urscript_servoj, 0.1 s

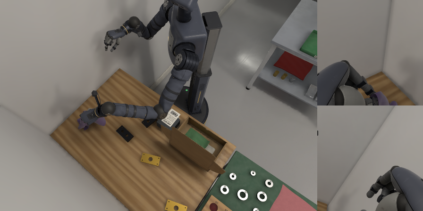R joints 30 13 -31 137 13 -72 24, 496 -2 403, 58 41 -70, 62 33 71, 13, tips 15 27 124, 15 67 126, 7 44 74, -10 40 66, -22 39 60. L joints 32 29 2 91 36 -69 41, 675 342 272, 37 -51 -78, -87 -49 -9, 0, tips 16 -39 125, 17 -53 126, 7 -45 63, -10 -43 56, -22 -42 51. Torso joints 801. Base. Camera 261 910 1386, -1 -45 -89, -99 12 -5
servoj([0.5277, 0.2267, -0.5328, 2.3895, 0.2255, -1.2554, 0.4141]) # right
rq_move(221) # right
set_thumb([0.015, 0.027, 0.124]) # right
set_index([0.015, 0.067, 0.126]) # right
set_middle([0.007, 0.044, 0.074]) # right
set_ring([-0.010, 0.040, 0.066]) # right
set_little([-0.022, 0.039, 0.060]) # right
servoj([0.5633, 0.4996, 0.0335, 1.5857, 0.6274, -1.2074, 0.7082]) # left
rq_move(255) # left
set_thumb([0.016, -0.039, 0.125]) # left
set_index([0.017, -0.053, 0.126]) # left
set_middle([0.007, -0.045, 0.063]) # left
set_ring([-0.010, -0.043, 0.056]) # left
set_little([-0.022, -0.042, 0.051]) # left
set_torso([0.801])
set_base([0.000, 0.000, 0.0000])

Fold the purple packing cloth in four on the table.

rq_move(220) # right
set_thumb([0.015, 0.027, 0.125]) # right
set_middle([0.007, 0.044, 0.075]) # right
set_little([-0.021, 0.039, 0.059]) # right
rq_move(253) # left
set_thumb([0.017, -0.058, 0.118]) # left
set_index([0.019, -0.034, 0.118]) # left
set_middle([0.007, -0.045, 0.062]) # left
set_little([-0.021, -0.041, 0.052]) # left
